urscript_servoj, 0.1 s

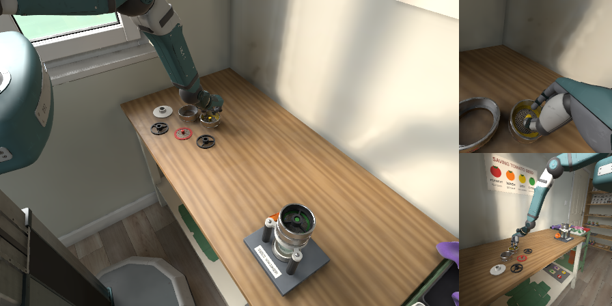R joints -33 94 67 -22 30, 565 368 46, -6 32 -95, 99 17 0, 11, tips 15 29 124, 16 65 126, 7 43 74. Torso joints 938. Camera 259 -436 718, 30 62 -72, 90 -43 0
servoj([-0.5815, 1.6380, 1.1696, -0.3800, 0.5207])
rq_move(226)
set_thumb([0.015, 0.029, 0.124])
set_index([0.016, 0.065, 0.126])
set_middle([0.007, 0.043, 0.074])
set_torso([0.938])

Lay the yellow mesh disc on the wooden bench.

servoj([-0.5825, 1.6545, 1.1499, -0.3766, 0.5214])
set_thumb([0.015, 0.028, 0.124])
set_index([0.016, 0.066, 0.125])
set_middle([0.007, 0.044, 0.074])
